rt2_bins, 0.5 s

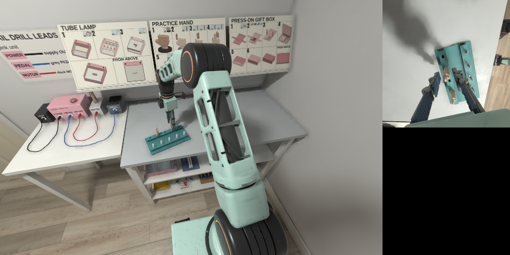R 610 129 83, 0 0 -100, -95 -32 0, 38. Camera -1 121 663, 68 -12 -72, -18 -98 0

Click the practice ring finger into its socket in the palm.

0 128 128 128 128 128 126 255
